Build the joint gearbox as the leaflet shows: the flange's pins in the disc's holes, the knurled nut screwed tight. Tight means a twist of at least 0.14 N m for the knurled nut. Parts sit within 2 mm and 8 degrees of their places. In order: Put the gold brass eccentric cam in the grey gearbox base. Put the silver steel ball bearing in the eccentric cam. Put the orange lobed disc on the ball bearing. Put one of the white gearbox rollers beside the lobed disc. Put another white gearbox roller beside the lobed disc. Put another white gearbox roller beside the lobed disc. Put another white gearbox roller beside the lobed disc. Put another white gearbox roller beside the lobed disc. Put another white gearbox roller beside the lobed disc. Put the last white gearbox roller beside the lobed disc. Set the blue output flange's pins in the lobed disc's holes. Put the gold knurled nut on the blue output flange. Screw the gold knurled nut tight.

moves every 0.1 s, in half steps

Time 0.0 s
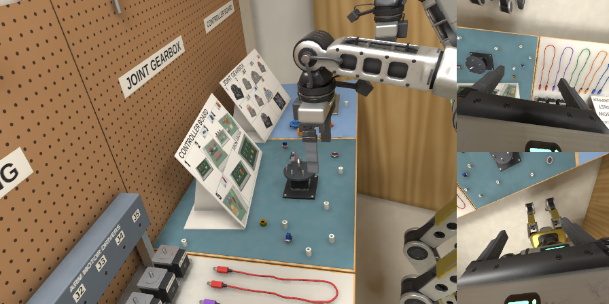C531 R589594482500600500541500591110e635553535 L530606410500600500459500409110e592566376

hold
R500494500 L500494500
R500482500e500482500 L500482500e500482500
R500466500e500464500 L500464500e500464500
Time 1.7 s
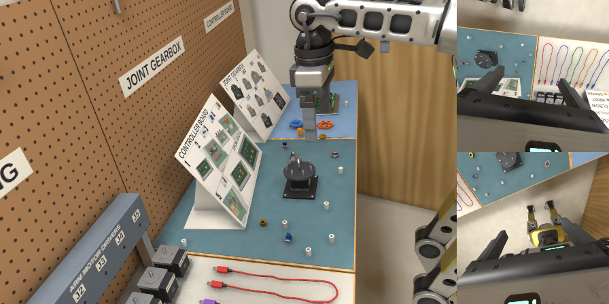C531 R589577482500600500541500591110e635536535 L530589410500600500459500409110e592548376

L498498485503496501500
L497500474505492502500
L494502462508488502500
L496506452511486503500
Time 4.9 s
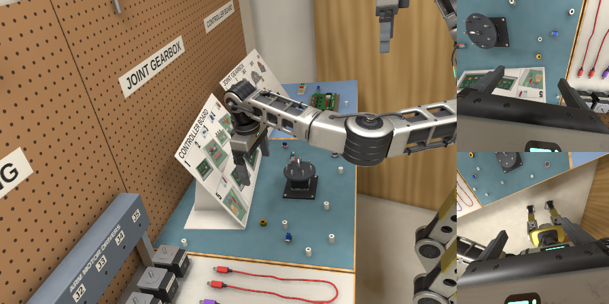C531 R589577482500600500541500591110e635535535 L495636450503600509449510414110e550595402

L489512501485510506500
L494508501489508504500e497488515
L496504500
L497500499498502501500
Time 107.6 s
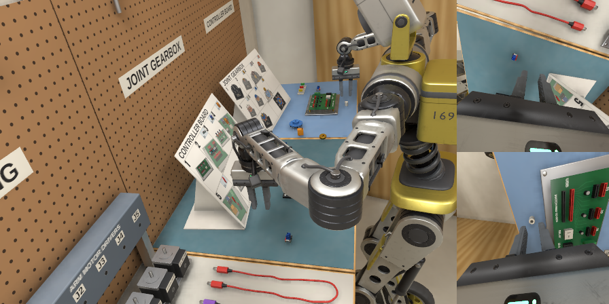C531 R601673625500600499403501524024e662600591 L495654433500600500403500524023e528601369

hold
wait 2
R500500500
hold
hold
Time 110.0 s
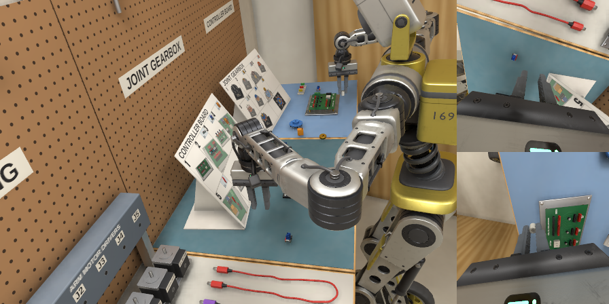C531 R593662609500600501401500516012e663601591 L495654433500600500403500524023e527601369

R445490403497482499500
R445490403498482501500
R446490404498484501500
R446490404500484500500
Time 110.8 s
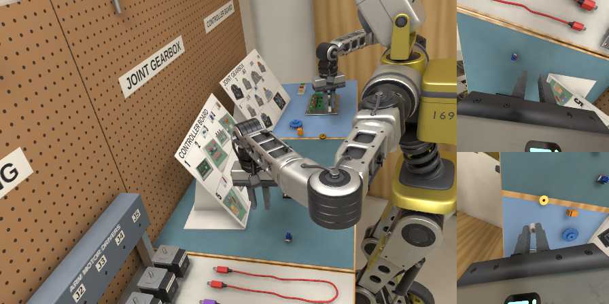C531 R569657567500600501401500489012e635602602 L495654433500600500403500524023e528601369

R447490403500484500500
R446490404498482501500
R446488404498482501500
R446488404498484501500
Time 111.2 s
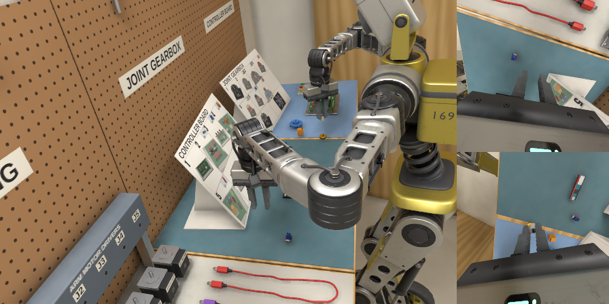C531 R557655546500600500403500477012e607602601 L495654433500600500403500524023e528601369

R445490403500484500500e374492461
R445490403500482500500e381488448
R446488404498482501500e391490438
R447490403498484501500e401494432
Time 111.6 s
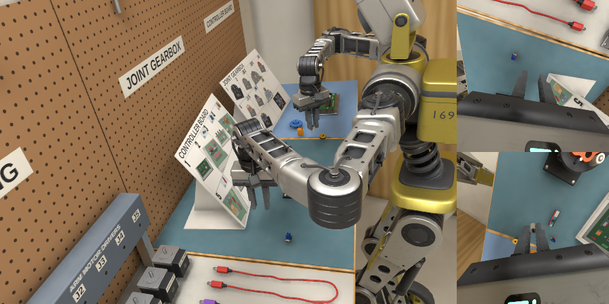C531 R545652524501600500407501464012e581600590 L495654433500600500403500524023e528600369

R447490403498484501500e409494425
R446490404498482501500e418492420 Le500504500
R446488404498482501500
R449494410498484501500
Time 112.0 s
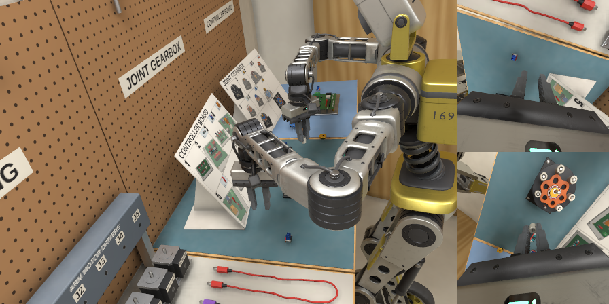C531 R534650503501600500412501453012e563598572 L495654433500600500403500524023e528601369

R463520436499488503500
R480548465
R491538489498498501500
R496514498
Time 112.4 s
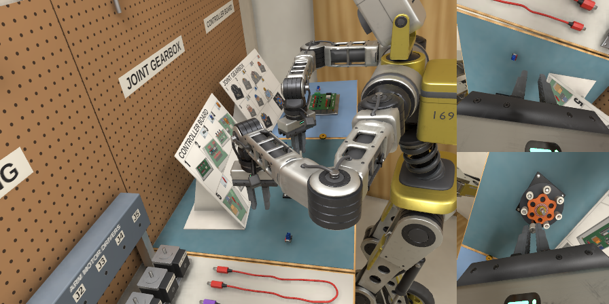C531 R530657496500600500414500449012e557601563 L495654433500600500403500524023e528601369

hold
hold
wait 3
R501504502
R501508502502500499500
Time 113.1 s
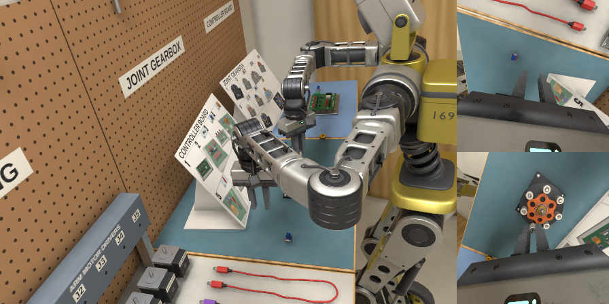C531 R530657496500600499414500449012e557602563 L495654433500600500403500524023e528601369

R501512502
R500516500
R500526500
R500532500
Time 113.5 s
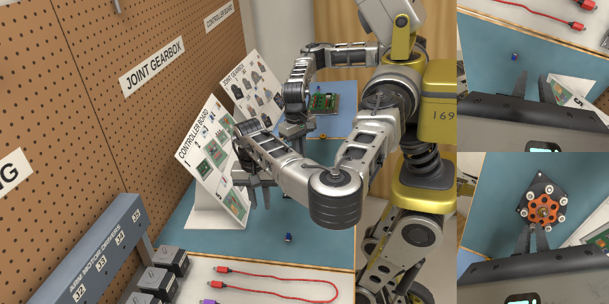C531 R530661496501600500414501449012e557604563 L495654433500600500403500524023e528601369

R500522500
hold
hold
hold
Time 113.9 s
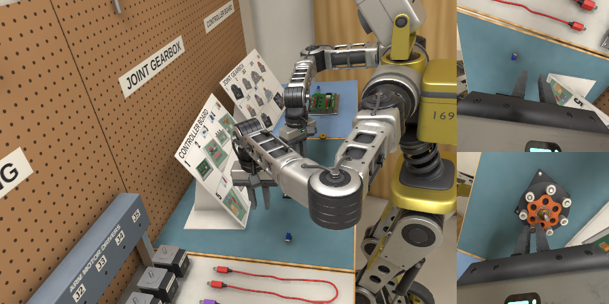C531 R530664496501600500414501449012e557605563 L495654433500600500403500524023e528601369

R500502500500500500512
hold
R500500500
hold
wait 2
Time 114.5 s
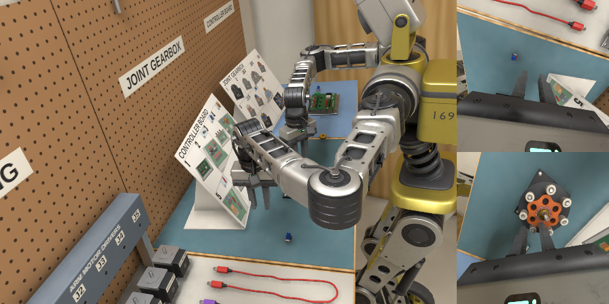C531 R530664496501600500414501449024e557605563 L495654433500600500403500524023e528601369

R500458512500498500518
R501422527
R507442561500496500500
R511486593500492500500
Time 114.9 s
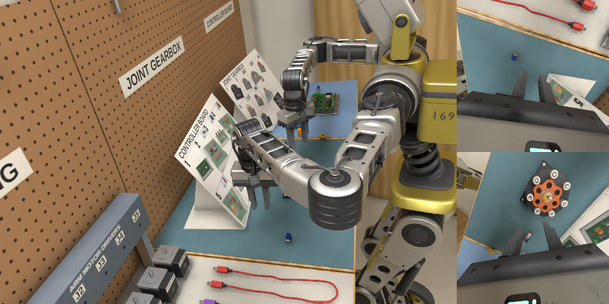C531 R531653506500600500415500447042e560600569 L495654433500600500403500524023e528601369

R511506609500492500500
R512512610500492500500
R511512609500492500500
R511512609500492500500
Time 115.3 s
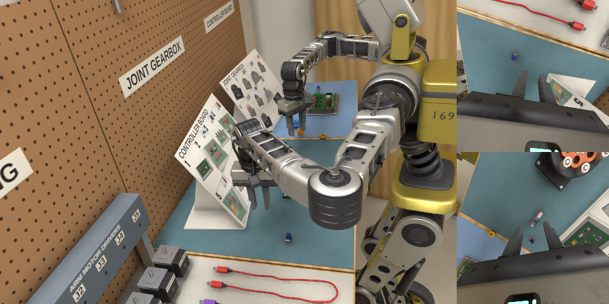C531 R533655530500600500419500441042e575601586 L495654433500600500403500524023e528601369

R511512609502492499500
R511512609502492499500
R511510609500492500500
R511510609500492500500
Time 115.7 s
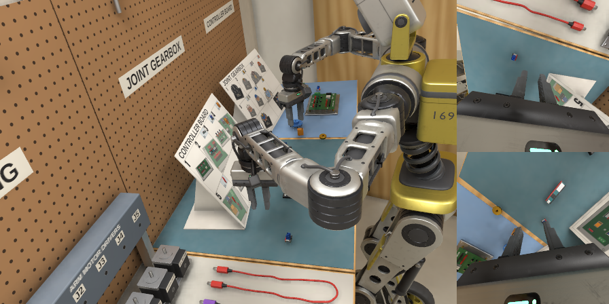C531 R536657551500600500422500437042e592602596 L495654433500600500403500524023e528601369

R511512609502490499500
R511512609502490499500
R511510609500492500500
R511510609501492502500
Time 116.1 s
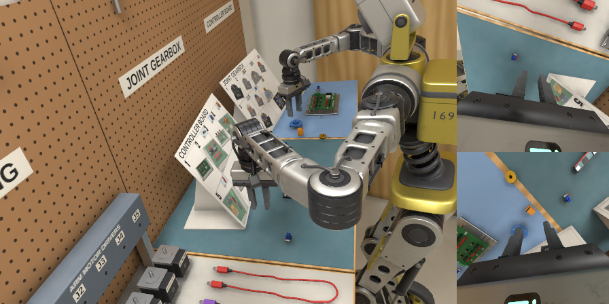C531 R538660578500600500427500432042e605604601 L495654433500600500403500524023e528601369

R512518606501492502500e542498509
R510528598500492500500
R506548563
R503566526
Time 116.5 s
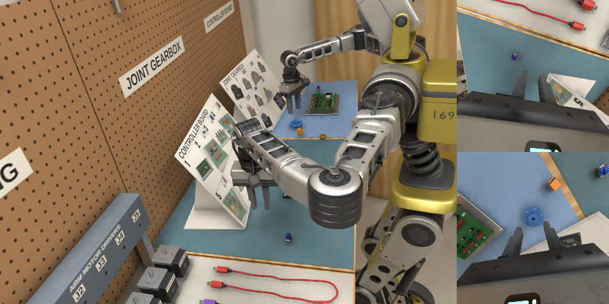C531 R540668595500600499430500428042e611605602 L495654433500600500403500524023e528601369

R500546504
R499516498
hold
hold
hold
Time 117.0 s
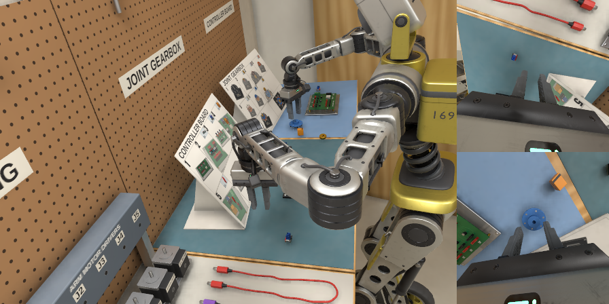C531 R540672595500600500430500428042e611607602 L495654433500600500403500524023e528601369

R500522496
R501542490
R502536492
R501516497
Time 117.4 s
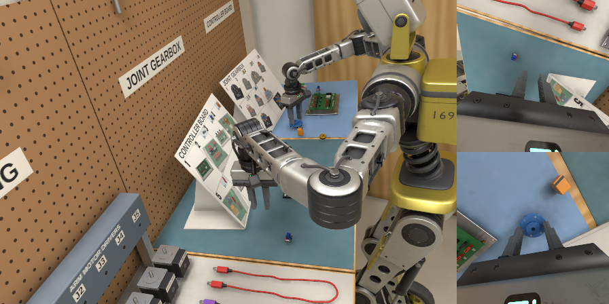C531 R540679594500600500430500428042e611609601 L495654433500600500403500524023e528601369

hold
hold
R500500500502500499460
R500500500502500499460
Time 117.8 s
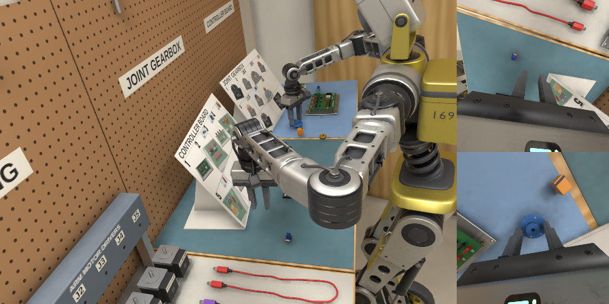C531 R540679594500600500430500428034e610610601 L495654433500600500403500524023e528601369

R500500500500500500466
hold
hold
hold
R499454494
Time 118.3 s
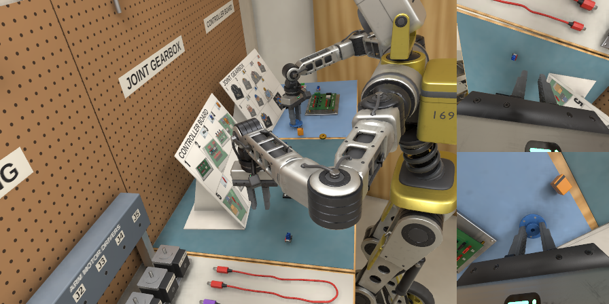C531 R540678593501600500430501428027e610610601 L495654433500600500403500524023e528601369

R498414485
R494414457
R491440427500502500500
R486462407500504500500e465480495
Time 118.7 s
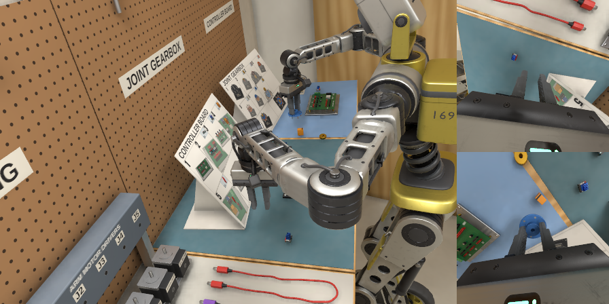C531 R539662582500600501429500429027e609605601 L495654433500600500403500524023e528601369

R486478398500504500500
R488484394499504498500
R488484394499504498500
R486484395500504500500
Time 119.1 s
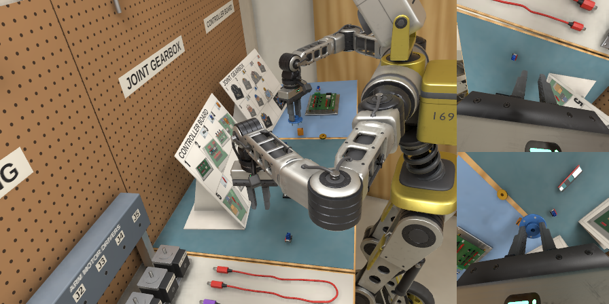C531 R536658559500600501427501431027e598602599 L495654433500600500403500524023e528601369

R487484397498504501500
R487484397498504501500
R486484395500504500500
R486484395500504500500
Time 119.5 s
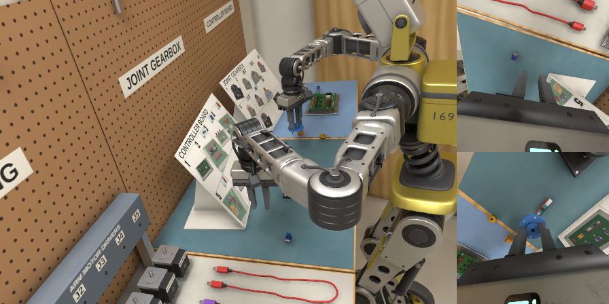C531 R533655536500600501425501434027e583601591 L495654433500600500403500524023e527601369

R486484395500504500500
R487484397500504500500
R487484397498504501500
R486484395498504501500
